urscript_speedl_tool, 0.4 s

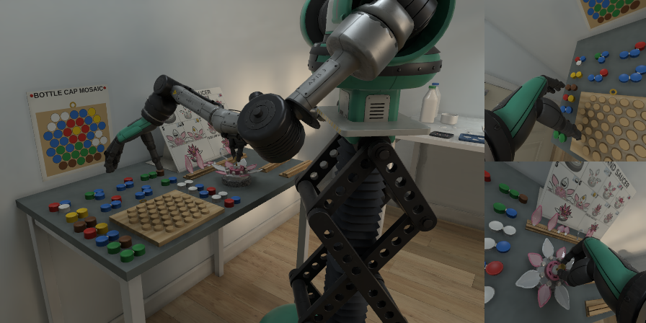R -17 384 1171, -1 100 0, -49 0 87, 3, tips 16 34 124, 16 59 125, 7 45 65, -10 42 58, -21 41 52. L -270 310 868, 0 100 0, 100 0 0, 96, tips 15 12 123, 21 -106 124, 4 -106 125, -13 -107 122, -28 -104 102. Base. Camera 476, 0 32 95, 100 -1 0

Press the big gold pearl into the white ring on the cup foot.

speedl(in_tool([0.000, -0.002, 0.025, 0.00, 0.00, 0.00]), a=5) # right
rq_move(254) # right
set_thumb([0.000, 0.000, 0.000]) # right
set_index([0.000, 0.000, 0.000]) # right
set_middle([0.000, 0.000, 0.000]) # right
set_ring([0.000, 0.000, 0.000]) # right
set_little([0.000, 0.000, 0.000]) # right
speedl(in_tool([0.000, 0.000, 0.000, 0.00, 0.00, 0.00]), a=5) # left
rq_move(0) # left
set_thumb([0.000, 0.000, 0.000]) # left
set_index([0.000, 0.000, 0.000]) # left
set_middle([0.000, 0.000, 0.000]) # left
set_ring([0.000, 0.000, 0.000]) # left
set_little([0.000, 0.000, 0.000]) # left
set_base([0.000, 0.000, 0.000])
